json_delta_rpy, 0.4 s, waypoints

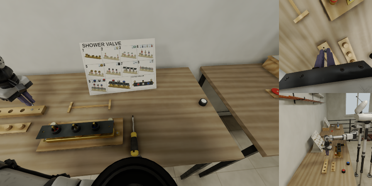R 665 482 103, 0 0 -100, -95 31 0, 10. Base. Head -6 47. Camera 249 -8 558, 68 -7 -73, -10 -100 0

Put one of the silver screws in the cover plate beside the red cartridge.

{"arm": {"position": {"x": -49.2, "y": -35.9, "z": 34.3}, "rotation": {"roll": -0.4, "pitch": 0.2, "yaw": 0.0}, "grip": 0.00}, "base": {"forward": 0.0, "left": 0.1, "turn_left": 0.0}}
